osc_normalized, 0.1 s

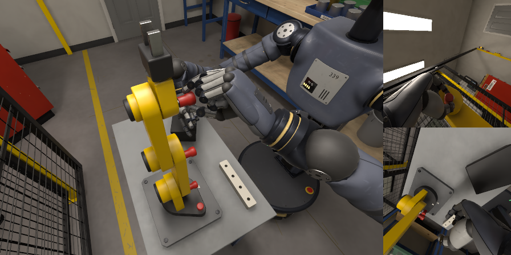R 577 -96 214, 9 98 -17, 3 -17 -98, 25, tips 15 19 124, 15 75 125, 6 44 74, -10 40 66, -22 39 59. L 635 59 507, 72 -61 -33, 2 50 -87, 9, tips 15 -29 124, 15 -62 125, 6 -45 63, -11 -43 56, -22 -42 51. Camera 733 286 726, -25 -59 -77, -90 44 -4

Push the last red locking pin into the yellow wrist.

[0.000, 0.000, 0.000, 0.000, 0.000, 0.000, 0.47, 0.000, 0.000, 0.000, 0.000, 0.000, 0.000, 0.000, 0.000, 0.000, 0.000, 0.000, 0.000, 0.000, 0.000, 0.000, 0.012, 0.002, 0.001, 0.000, 0.000, 0.000, 1.00, 0.000, 0.000, 0.000, 0.000, 0.000, 0.000, 0.000, 0.000, 0.000, 0.000, 0.000, 0.000, 0.000, 0.000, 0.000]
